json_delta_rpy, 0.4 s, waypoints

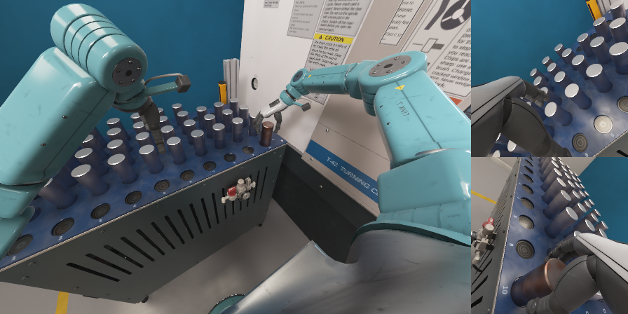R 546 -457 1017, 1 -2 -100, 54 84 -1, 60, tips 15 9 125, 24 84 126, 5 84 126. L 505 -38 1171, 0 0 -100, -100 0 0, 96, tips 15 12 123, 21 -106 124, 4 -106 125. Camera 125 -42 1407, 62 -37 -69, -52 -86 0

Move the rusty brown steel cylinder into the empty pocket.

{"right": {"position": {"x": -0.2, "y": -0.1, "z": 1.8}, "rotation": {"roll": -0.3, "pitch": 0.5, "yaw": 0.2}, "grip": 0.74, "thumb": {"thumb_x": 0.0, "thumb_y": -5.5, "thumb_z": -0.9}, "index": {"index_x": -1.0, "index_y": 5.5, "index_z": -0.9}, "middle": {"middle_x": 0.8, "middle_y": 5.7, "middle_z": -0.8}}, "left": {"position": {"x": 0.2, "y": -0.4, "z": 0.1}}}
